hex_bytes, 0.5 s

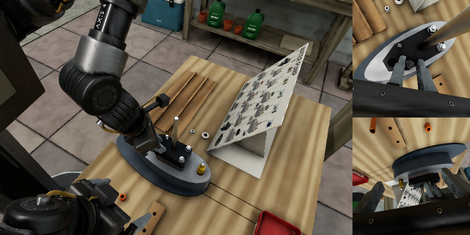R -85 476 157, 35 81 47, -80 0 60, 110. L -19 522 327, 41 90 15, 34 0 -94, 22. Base. Camera 1468, 4 77 63, 100 -5 0

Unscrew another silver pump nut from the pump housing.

8008008008008008000037FC7F68035D7802C3DCC9800800800
